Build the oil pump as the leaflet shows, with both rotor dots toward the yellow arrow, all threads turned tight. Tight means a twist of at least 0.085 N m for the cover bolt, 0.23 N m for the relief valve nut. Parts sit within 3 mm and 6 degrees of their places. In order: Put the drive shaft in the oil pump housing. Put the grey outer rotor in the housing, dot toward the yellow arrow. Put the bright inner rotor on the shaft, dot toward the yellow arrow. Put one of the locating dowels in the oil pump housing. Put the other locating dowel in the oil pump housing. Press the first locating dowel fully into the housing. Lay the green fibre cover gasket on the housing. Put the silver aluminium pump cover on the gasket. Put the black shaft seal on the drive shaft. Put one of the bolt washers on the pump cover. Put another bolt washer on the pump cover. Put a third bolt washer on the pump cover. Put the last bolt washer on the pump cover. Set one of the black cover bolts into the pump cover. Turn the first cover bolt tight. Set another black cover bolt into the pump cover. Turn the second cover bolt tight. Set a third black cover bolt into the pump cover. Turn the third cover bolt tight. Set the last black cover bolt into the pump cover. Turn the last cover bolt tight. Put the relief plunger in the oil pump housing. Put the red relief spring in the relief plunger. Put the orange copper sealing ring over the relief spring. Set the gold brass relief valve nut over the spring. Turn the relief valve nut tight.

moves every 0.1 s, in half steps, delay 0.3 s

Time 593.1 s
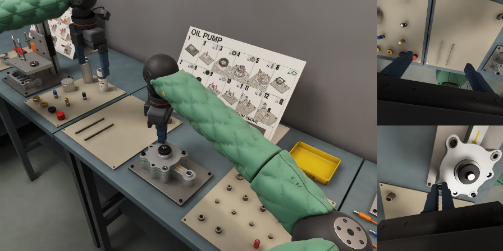C538 R484638411499600500470500404008e557607312 L428606458499600499576500435110e308583446

R501498498500500500507
hold
hold
hold
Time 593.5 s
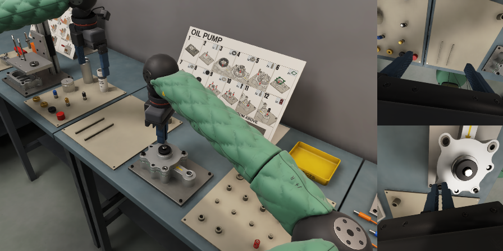C538 R484638411499600500466500406015e557607312 L428606458499600499576500435110e308583446

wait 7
R499496496500486500500
R499496496500462500500
R501496498500442500500
R501496498502436501500
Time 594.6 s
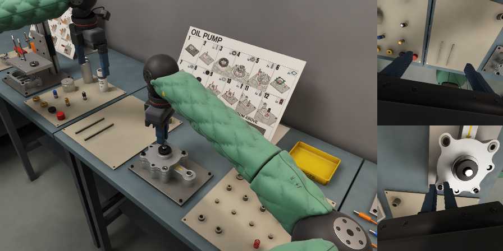C538 R484638411499600500469499405015e557607312 L428606458499600499576500435110e308583446

R501496498502434501500
R501498496500434500500
R501498496500436500500
R499498498500436500500
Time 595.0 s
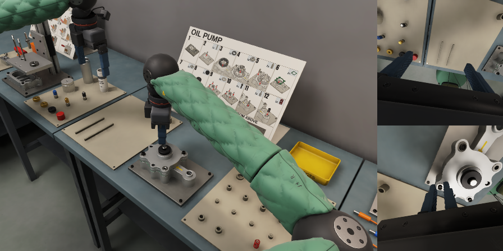C538 R484638411499600500512500401015e557607312 L428606458499600499576500435110e308583446

R499496498500436500500
R499496498500436500500
R501498496502436501500
R501498496502434501500
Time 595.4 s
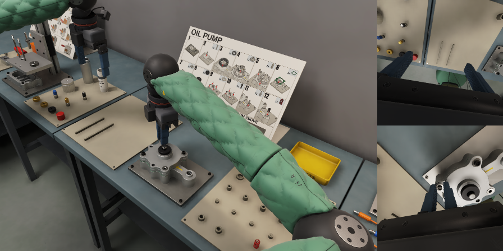C538 R485638412499600499555499417015e557606312 L428606458499600499576500435110e308583446

R501498496500434500500
R501496498500434500500
R501498498500434500500
R501496498500436500500
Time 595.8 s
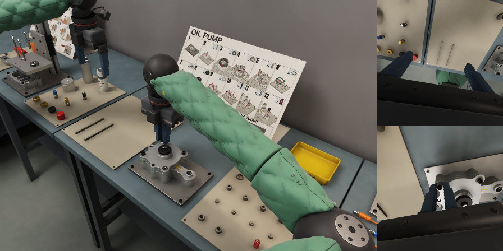C538 R485638412500600499587500450015e557605312 L428606458499600499576500435110e308583446

R499496498500436500500
R499496498502436501500
R499498498502436501500
R501498496500434500500
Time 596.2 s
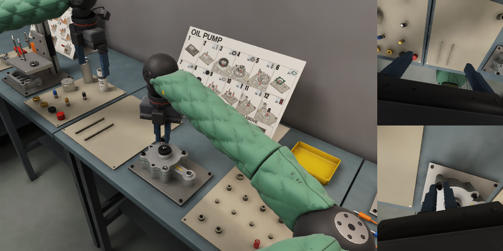C538 R485638413500600499600500494015e557604313 L428606458499600499576500435110e308583446

R501496498500436500500
R501496498500436500500
R501496498500436500500
R501496496500436500500
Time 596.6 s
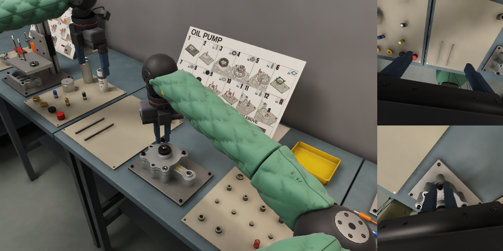C538 R485638413500600499592500540015e557604313 L428606458499600499576500435110e308583446

R501496498502436501500
R501498498502436501500
R499498498500436500500
R499496498500448500500
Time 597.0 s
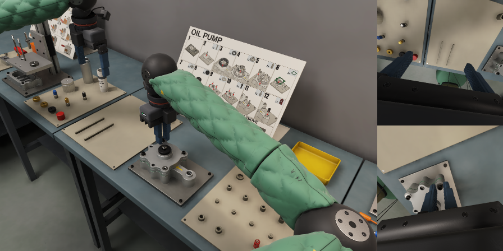C538 R484638413501600500564500577015e557603312 L428606458499600499576500435110e308583446

R501496498500474500500
hold
hold
hold
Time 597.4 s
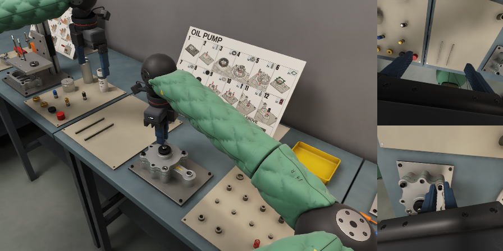C538 R484638413501600500534500594015e557603312 L428606458499600499576500435110e308583446

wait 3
R501498498500500500495
hold
R499496496
R499496496500500500497
R501496498500500500497
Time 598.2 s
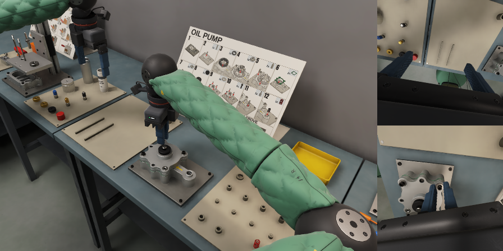C538 R484638413501600500534500594012e557603312 L428606458499600499576500435110e308583446

hold
hold
R501496498502500501497
hold
hold
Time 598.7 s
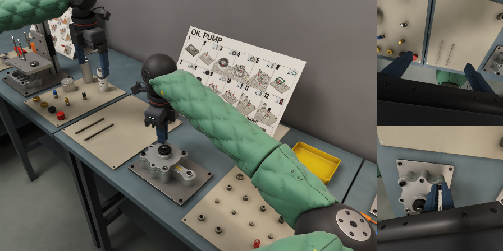C538 R484638413501600500534500594009e557603312 L428606458499600499576500435110e308583446

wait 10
R499496498500518500500
R499496496500550500500
R499496496500572500500
R499496496500582500500
